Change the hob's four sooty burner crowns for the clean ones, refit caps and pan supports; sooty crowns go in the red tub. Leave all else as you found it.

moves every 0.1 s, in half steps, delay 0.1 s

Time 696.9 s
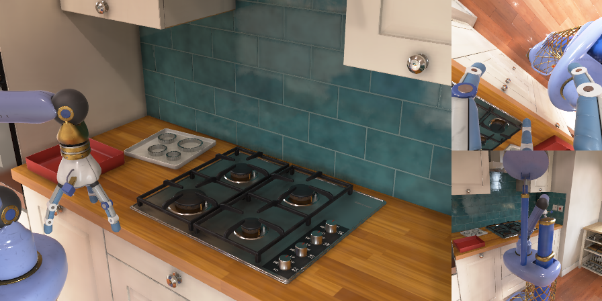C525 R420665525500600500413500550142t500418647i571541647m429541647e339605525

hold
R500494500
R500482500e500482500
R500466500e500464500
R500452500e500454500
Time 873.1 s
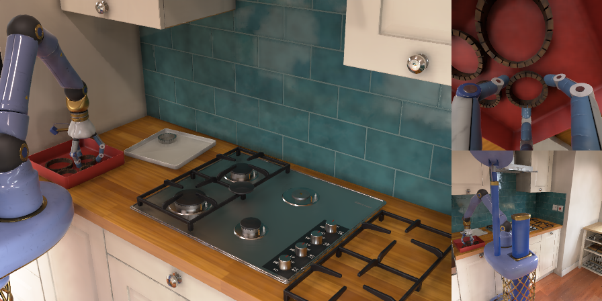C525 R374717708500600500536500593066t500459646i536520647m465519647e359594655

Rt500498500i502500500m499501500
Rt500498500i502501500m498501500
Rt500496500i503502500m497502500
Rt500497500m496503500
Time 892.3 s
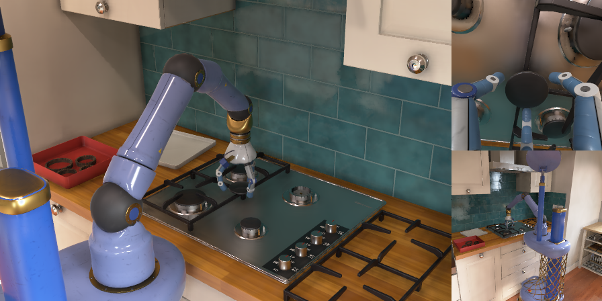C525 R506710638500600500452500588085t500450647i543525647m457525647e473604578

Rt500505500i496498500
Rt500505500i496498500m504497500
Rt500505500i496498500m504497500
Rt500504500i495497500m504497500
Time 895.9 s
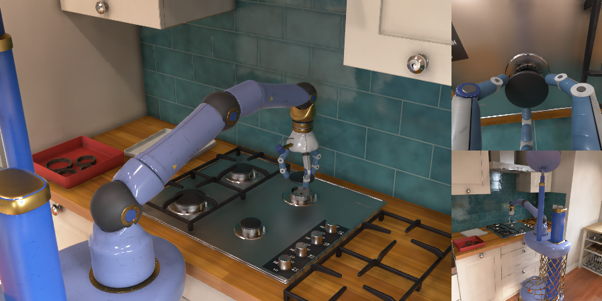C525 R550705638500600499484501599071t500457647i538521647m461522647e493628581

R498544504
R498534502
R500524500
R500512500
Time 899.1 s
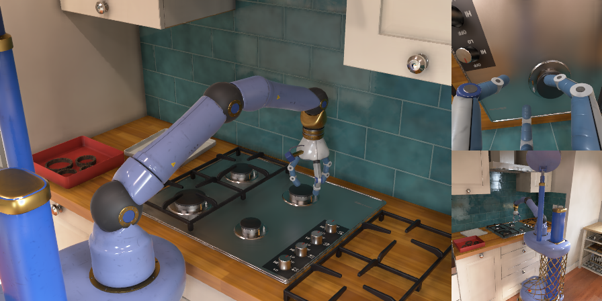C525 R557702621501600500486500599066t500459646i535520646m465520646e495620573

R537496397500504502500t500505499i494496499m506497499
R537496399t500501500i499499500m501500500
R535496397498502500500t500504499i495497499m505497499e508480459
R535496399498502500500t500500501i501501501m499500501
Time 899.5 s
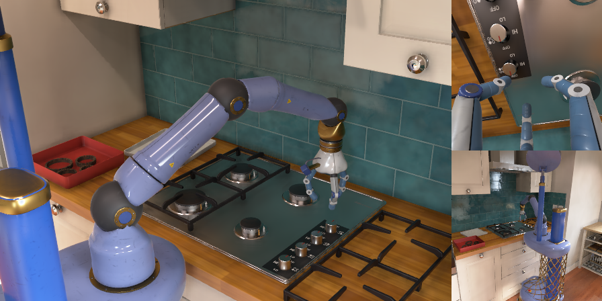C525 R565701600500600500488500599059t500462646i532518646m468519646e498614561

R535498401498504500500
R535498401500504500500
R533498401m499501500
R533500399500502500500
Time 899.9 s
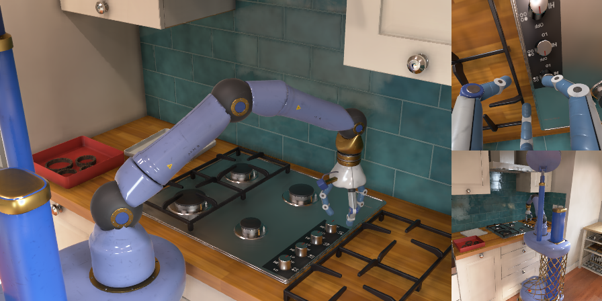C525 R573701578500600500490500599059t500462647i532519647m468518647e501611552

R535500399498504500500
R537500399498504500500
R535498405
R530496414500502500500
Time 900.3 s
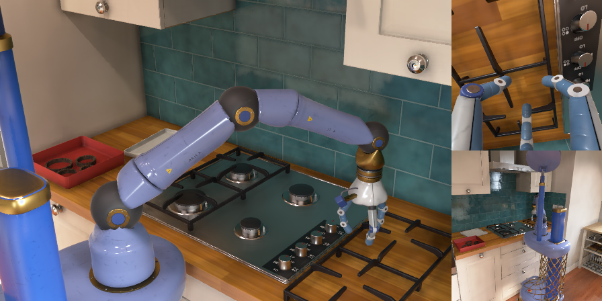C525 R581701557500600500492500600060t500462647i533519647m467519647e505612542

R524498438
R516500461500502500500
R508500481
hold
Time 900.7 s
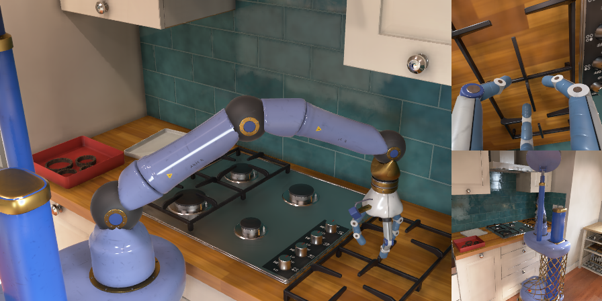C525 R585701545500600500493500600060t500462647i533519647m467519647e508615536

hold
hold
hold
R500520496
R503540494
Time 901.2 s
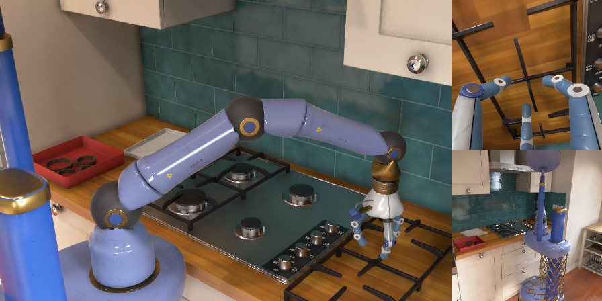C525 R586701544500600500493500600060t500462647i533519647m467519647e508615535

R503552494
R500548498t500503500i497498500m503498500
R498540500t500504499i495497499m504497499
R500528500t500511497i486492496m514492496
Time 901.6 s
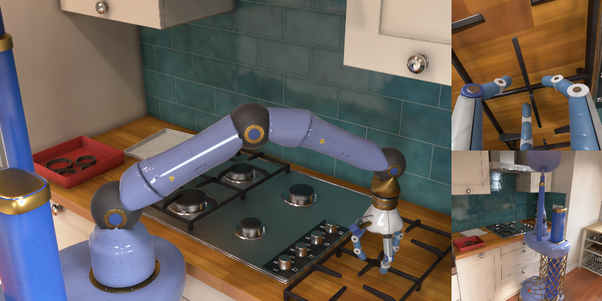C525 R586711543500600500493500600057t500464647i531518647m468518647e510619535

R500514500t500503499i497498499m503498499
Rt500498501i503502501m498501501
hold
Rt500503501i498498501m502499501
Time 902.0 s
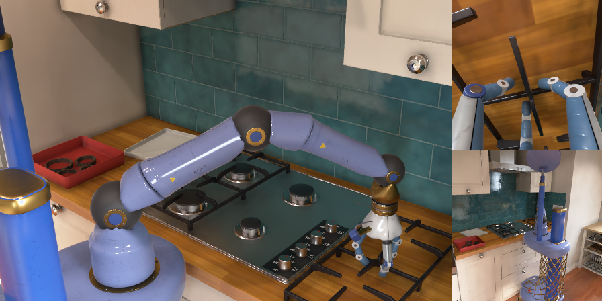C525 R586714543500600500493500600048t500467646i527516646m473516646e511620535

Ri496498500
Rt500505500i496497500m504498500
Rt500505500i496498500m504498500
Rt500505500i496498500m504498500
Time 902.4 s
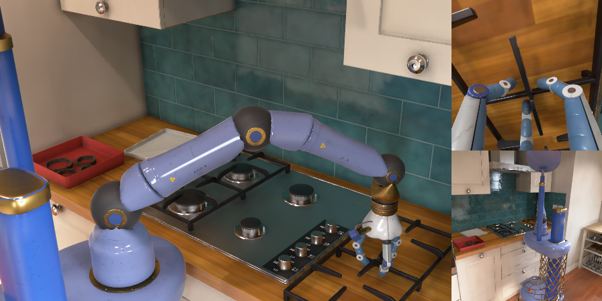C525 R586714543500600500493500600040t500472647i524514647m476514646e511620535

Rt500505500i496498500m504498500
Rt500505500i496498500m504498500
Rt500505500i496498500m504498500
Rt500505500i495497500m504498500
